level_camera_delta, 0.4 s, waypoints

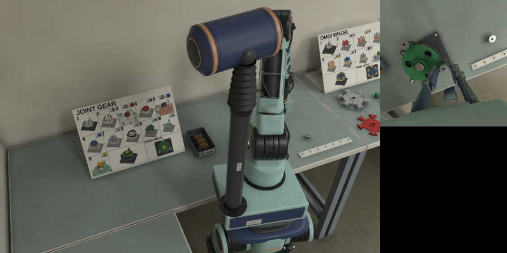R 330 1116 1190, 0 100 1, 99 0 17, 34. Base. Camera 1224, -2 67 74, 100 2 0

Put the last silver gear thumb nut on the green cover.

R500470500500500500500 B500500500
